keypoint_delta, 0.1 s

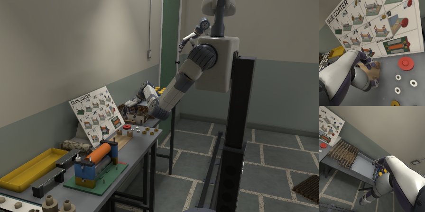R 209 185 1912, 0 100 0, -91 0 40, 96, tips 15 -12 123, 21 106 124, 4 106 125, -13 107 122, -28 104 102. L -166 580 1588, -1 100 -1, 98 2 21, 35, tips 15 -22 124, 24 -72 125, 6 -72 125, -10 -40 66, -21 -39 60. Base. Camera 701, 1 30 95, 100 -4 0

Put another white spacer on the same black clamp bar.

R500500500500500500500500500 L509527536504500502496500499t500500500i500500500m500500500r500500500l501500500 B500500500
